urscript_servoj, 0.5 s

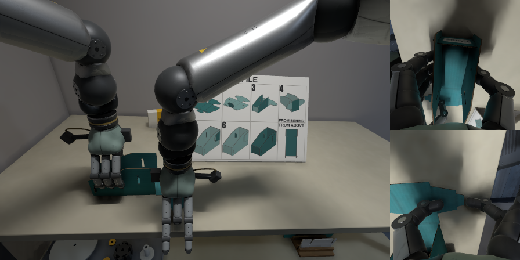R joints 94 -5 -117 92 -63 1 21, 433 75 3, 3 -1 -100, -97 22 -3, 36, tips 0 -28 129, 23 103 129, 0 26 131, -23 102 129. L joints 102 35 -120 97 -66 7 -41, 542 220 55, -1 0 -100, 98 -20 -1, 59, tips 0 38 144, 23 -38 147, 0 -39 147, -23 -40 147. Torso joints 715. Base. Camera 149 141 409, 81 -28 -52, -30 -95 6
servoj([1.6455, -0.0951, -2.0381, 1.6141, -1.1077, 0.0216, 0.3589]) # right
rq_move(182) # right
set_thumb([0.000, -0.028, 0.129]) # right
set_index([0.023, 0.103, 0.129]) # right
set_middle([0.000, 0.026, 0.131]) # right
set_ring([-0.023, 0.102, 0.129]) # right
servoj([1.7803, 0.6157, -2.0970, 1.6885, -1.1544, 0.1271, -0.7173]) # left
rq_move(136) # left
set_thumb([0.000, 0.038, 0.144]) # left
set_index([0.023, -0.038, 0.147]) # left
set_middle([0.000, -0.039, 0.147]) # left
set_ring([-0.023, -0.040, 0.147]) # left
set_torso([0.715])
set_base([0.000, 0.000, 0.0000])

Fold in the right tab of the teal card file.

servoj([1.6394, -0.1044, -2.0651, 1.5917, -1.0814, 0.0254, 0.3474]) # right
set_thumb([0.000, -0.027, 0.129]) # right
set_middle([0.000, 0.027, 0.131]) # right
set_ring([-0.023, 0.102, 0.130]) # right
servoj([1.7637, 0.6139, -2.1026, 1.6811, -1.1388, 0.1142, -0.7187]) # left
rq_move(166) # left
set_thumb([0.000, 0.020, 0.141]) # left
set_index([0.023, -0.025, 0.146]) # left
set_middle([0.000, -0.027, 0.145]) # left
set_ring([-0.023, -0.032, 0.147]) # left
set_torso([0.721])
set_base([0.000, 0.000, -0.0003])
